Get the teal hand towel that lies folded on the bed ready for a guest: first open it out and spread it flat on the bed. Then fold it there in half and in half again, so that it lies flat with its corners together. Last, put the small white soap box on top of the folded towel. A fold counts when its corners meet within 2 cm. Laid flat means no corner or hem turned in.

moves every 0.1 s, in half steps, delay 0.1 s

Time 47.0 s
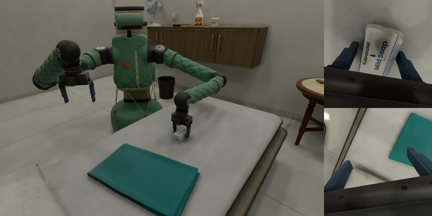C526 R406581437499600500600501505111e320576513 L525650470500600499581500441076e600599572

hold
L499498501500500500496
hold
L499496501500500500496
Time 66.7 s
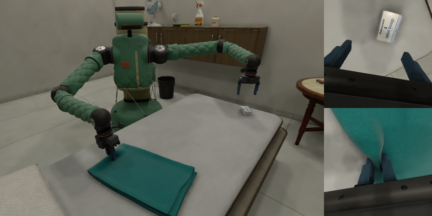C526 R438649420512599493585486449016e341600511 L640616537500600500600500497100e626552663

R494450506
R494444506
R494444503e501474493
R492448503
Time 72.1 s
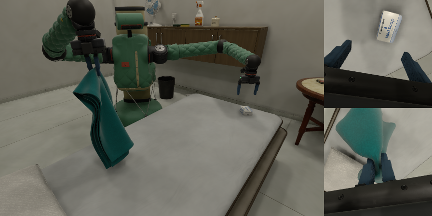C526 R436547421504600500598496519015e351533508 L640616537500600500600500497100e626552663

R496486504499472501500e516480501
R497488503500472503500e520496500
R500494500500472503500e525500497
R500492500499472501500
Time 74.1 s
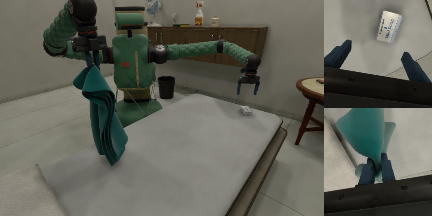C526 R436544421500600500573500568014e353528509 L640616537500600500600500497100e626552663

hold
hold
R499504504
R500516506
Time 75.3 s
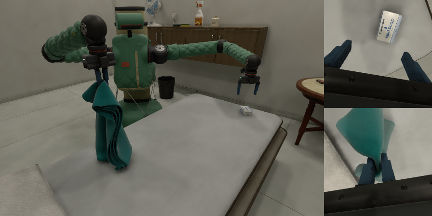C526 R440560424499600499573501569014e350536507 L640616537500600500600500497100e626552663

R538518538497498503500
R535516538497498503500
R537518537497500503500
R535520533497500503500e520506497
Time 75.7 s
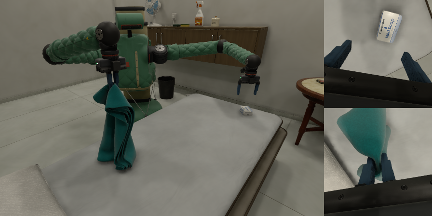C526 R449566433497600497572505569014e351538507 L640616537500600500600500497100e626552663

R534524534497500503500
R531524534497500503500
R531526534497498503500
R533526533497498503500
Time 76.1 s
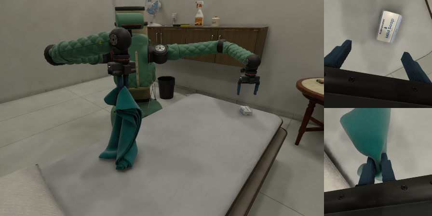C526 R457572440494600495573508568014e353540506 L640616537500600500600500497100e626552663

R531528534497500503500
R530534535497500503500
R527536533497500503500
R525534528497500503500
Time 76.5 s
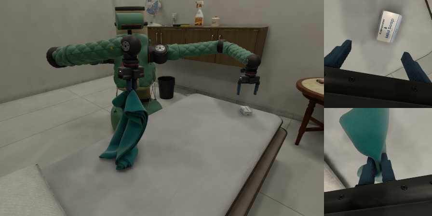C526 R463578446492599493572511568014e355543505 L640616537500600500600500497100e626552663

R527532530497500503500e524516496
R527532530497500503500e527512496
R527532530497500503500e527516496
R527536530497500503500e527520496
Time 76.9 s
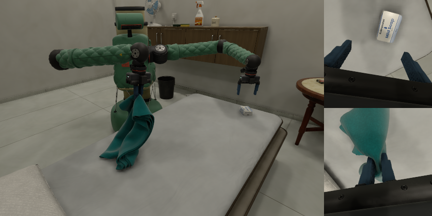C526 R470587453490599491572514568014e358545505 L640616537500600500600500497100e626552663

R527538527497500503500e530520496
R528538528497500503500
R528536528496500504500
R528538528496498504500
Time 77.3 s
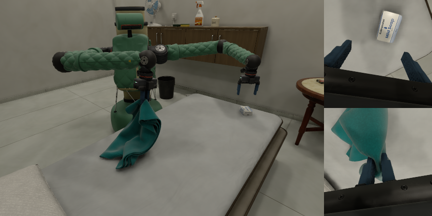C526 R476596459488599489572516567014e363549504 L640616537500600500600500497100e626552663

R525538525496500504500
R525538525497500503500
R525536525497500503500
R521538524496500504500e533518499
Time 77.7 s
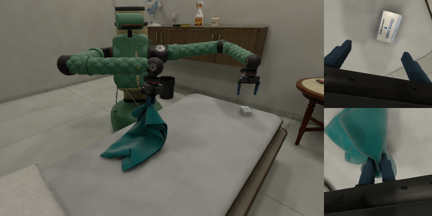C526 R482604464485598486571520567014e368553503 L640616537500600500600500497100e626552663

R521538524e533518499
R520530520496500501500e533518499
R516522516e523516500
R510516510499500501500
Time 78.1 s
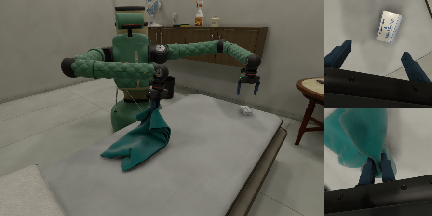C526 R488614469483597484571523566014e373556503 L640616537500600500600500497100e626552663

hold
R500498503
hold
hold
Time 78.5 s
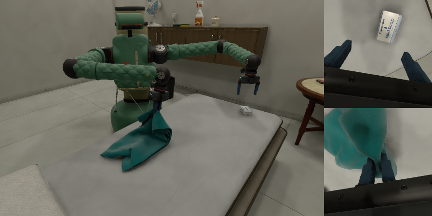C526 R489616471482597484571524566014e374557503 L640616537500600500600500497100e626552663

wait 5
R504498507499500501500
R511500511497500503500
R520504520496500504500
R525506525496500504500
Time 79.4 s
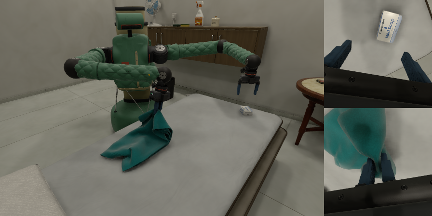C526 R491617472481597483571526566014e376557503 L640616537500600500600500497100e626552663

R530510533494498506500
R532512538494500506500
R535512538494500506500
R538512535494500506500
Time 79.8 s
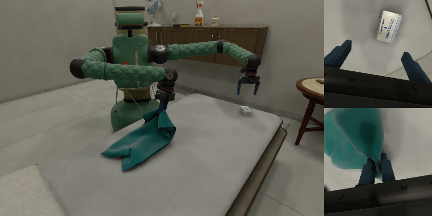C526 R498620479478595479569531565014e383557504 L640616537500600500600500497100e626552663

R534510531494500506500e552504507
R534510531496500504500e551502509 Le501506493
R534512534496500504500
R535516535496500504500
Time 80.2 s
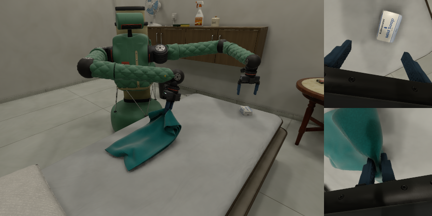C526 R505623485474594476568535564014e393557505 L640616537500600500600500497100e626552663

R535514533494500503500
R534516531496500504500
R531516531496500504500
R524514527496500504500
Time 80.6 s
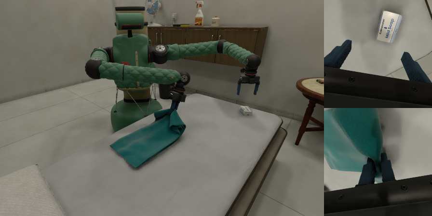C526 R514628493471592473567540563014e403559507 L640616537500600500600500497100e626552663

R520510523
R514506514499500501500
hold
hold
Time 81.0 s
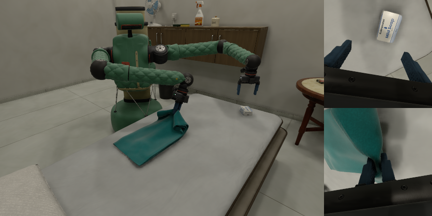C526 R518631497469591471566542562014e409561508 L640616537500600500600500497100e626552663

R499496501
hold
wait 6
R501502504497500503500
R503508506494500506500
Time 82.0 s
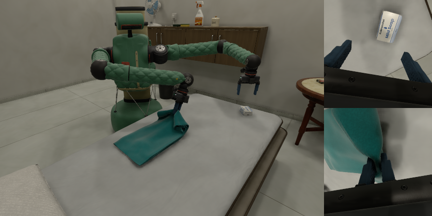C526 R518631497469591471566542562014e410561509 L640616537500600500600500497100e626552663

R506516508493500507500
R506520508492500508500e538502513
R508524511490500510500
R508526511489500511500
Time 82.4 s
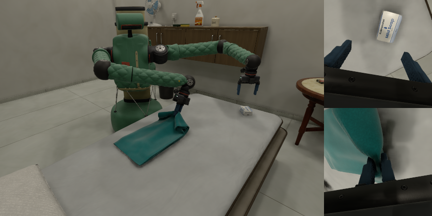C526 R519635498465588467564548560014e414561510 L640616537500600500600500497100e626553663

R510528513489498511500
R510528513489500511500
R508524514490500510500
R506522511492500508500
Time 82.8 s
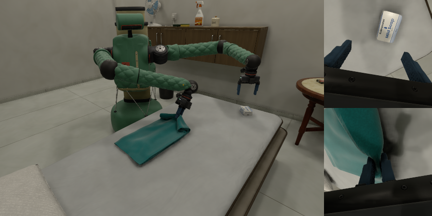C526 R521641501458581460559558556014e423563513 L640616537500600500600500497100e626553663

R506516508493500507500
R504510504494500506500
hold
hold
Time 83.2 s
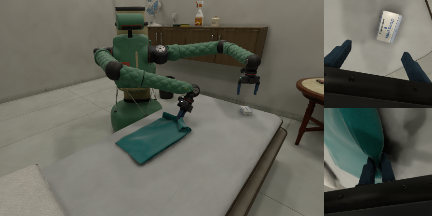C526 R522646502453577457556564553014e428565516 L640616537500600500600500497100e626553663

hold
R499496501500500500540
R499498501500500500540
R499498501500500500540
R500496503500500500540
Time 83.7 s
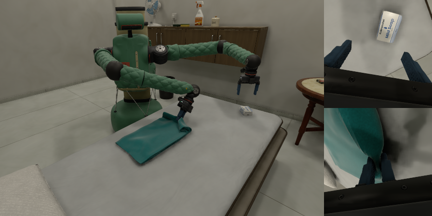C526 R522646502453577456556564553014e428565516 L640616537500600500600500497100e626553663

R501496501499500499540
R500496500499500499540
R499496501500500500527
hold
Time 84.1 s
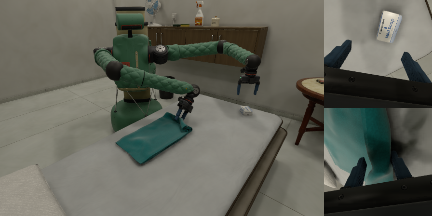C526 R523646502453577456556564552050e428565516 L640616537500600500600500497100e626553663

hold
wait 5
R506492506
R511488511501500499500
R518480518504500496500
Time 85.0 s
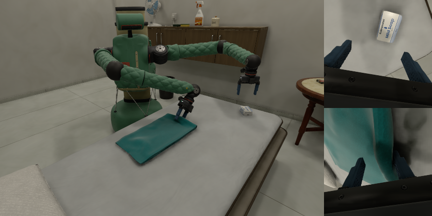C526 R524645503453577456556564553055e429565516 L640616537500600500600500497100e626553663

R524472524506500492500
R525460525508500489500e511494503
R521448524510502487500e501488501
R513436516511504486500e490486496
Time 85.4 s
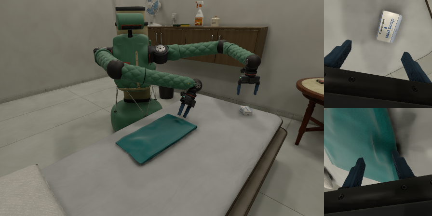C526 R529639508458582461560557556055e430563516 L640616537500600500600500497100e626552663

R508428508511506483500
R506424503513506482500e476478490
R501424501514506480500e475452491
R490438499510512482500e470462490
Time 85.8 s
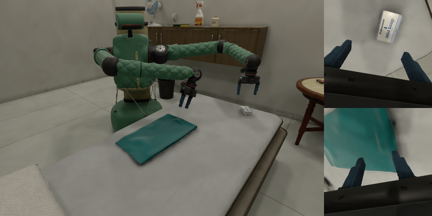C526 R531623509468590470569544558055e424558514 L640616537500600500600500497100e626552663

R477452497507516484500e465486487
R458466494507516487500
R441472491504516490500
R431474490503516492500
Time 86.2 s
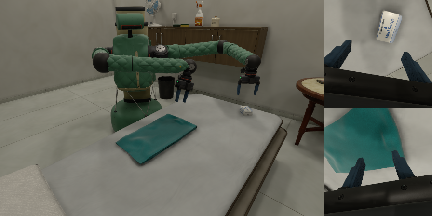C526 R524614508476595478579532552055e414551511 L640616537500600500600500497100e626552662

R426480491503514492500
R428484490501512493500e426504483
R428486490503512494500e434500487
R425488490503512494500
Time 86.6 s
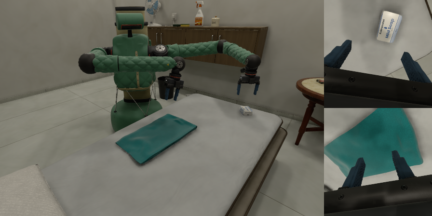C526 R509610506480596482586526544055e396551506 L640616537500600500600500497100e626552663

R425490490503510494500
R426488489501510496500
R428490487501510496500
R425490487503510494500e426508497
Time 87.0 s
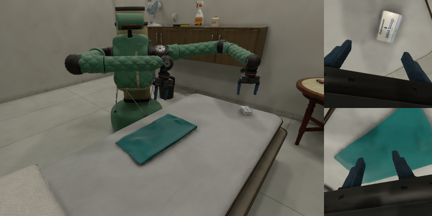C526 R494609504482597484590523538055e378552504 L640616537500600500600500497100e626553663

R421490486503510494500e422504501 Le503506492
R422490487503510494500
R425494490501510496500
R425494490501510496500
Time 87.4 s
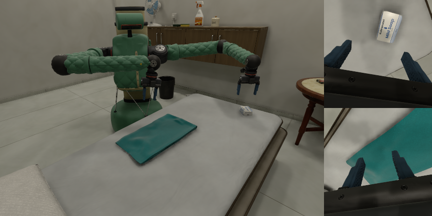C526 R476607501486598488594517530055e360552504 L640616537500600500600500497100e626553663

R425494490503510494500
R424494486503512494500
R429494486503514494500e428506515
R429496486503516494500
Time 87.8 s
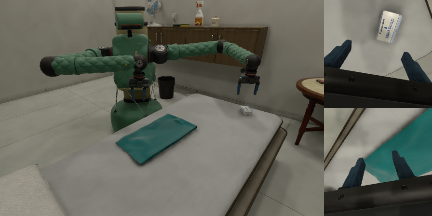C526 R460607498489599490597513523055e342555506 L640616537500600500600500497100e626553663

R425496487501518496500
R422496484501518496500
R421498483503516497500
R424498483503516497500
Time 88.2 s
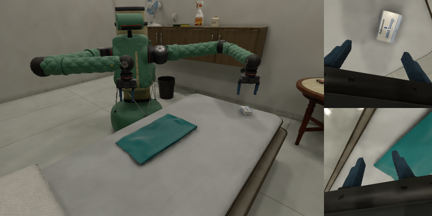C526 R443606494492599493599509510055e325556511 L640616537500600500600500497100e626553663

R424498483501518496500e435504528
R425496484501518496500
R428494484501516496500
R428498484503516497500
